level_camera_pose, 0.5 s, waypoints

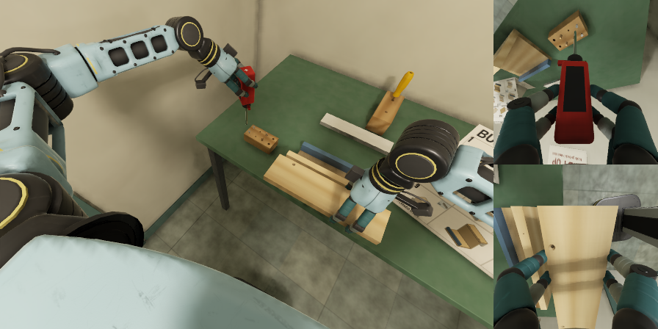R 231 463 191, -6 100 4, -56 0 -83, 72, tips 19 -42 130, 19 47 131, -19 46 131, -19 -42 131. L -2 410 559, 62 75 23, -35 0 94, 34, tips 19 24 130, 19 -27 131, -19 -28 131, -19 23 131. Base. Head 27 56. Camera 675, 0 83 55, 100 0 0
R558616298494600504444500417072t500500500i500500500m500500500r500500500 L499602390562575523465500594034t500500500i500500500m500500500r500500500 B500500500 E500500

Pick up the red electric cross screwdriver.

R558618298493600505443500418057t500541488i500437475m500437475r500558473 L501609389562575524465500594020t500465483i500553461m500553462r500450463
